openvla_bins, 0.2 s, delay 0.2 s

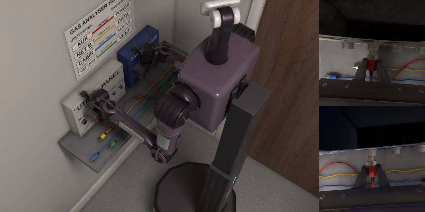R -91 -165 1865, -19 46 87, 60 -65 48, 21. L -296 58 1704, -19 45 87, 61 -64 46, 21. Base. Camera 1531, 1 -58 -81

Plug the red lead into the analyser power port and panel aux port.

127 127 129 128 128 128 0 127 127 129 128 128 128 0 128 128 128
